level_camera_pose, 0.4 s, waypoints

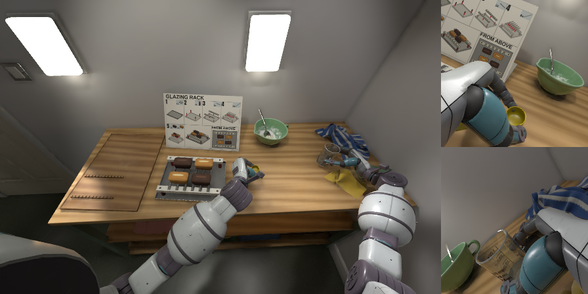R 552 662 558, -83 34 43, 46 0 89, 56, tips 21 18 153, 33 95 155, 9 94 154. L 156 639 455, 67 64 37, 48 0 -88, 16, tips 23 -31 153, 23 -82 154, 9 -54 85. Base. Camera 726, 0 73 68, 100 0 0
R638666389417534543546500589056t500500500i500500500m500500500 L539660364567564537548500412016t500500500i500500500m500500500 B500500500

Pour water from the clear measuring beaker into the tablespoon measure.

R638655389417534543546500589041t501516498i499491499m500493498 L539660364567564537548500412001t500496499i501504499
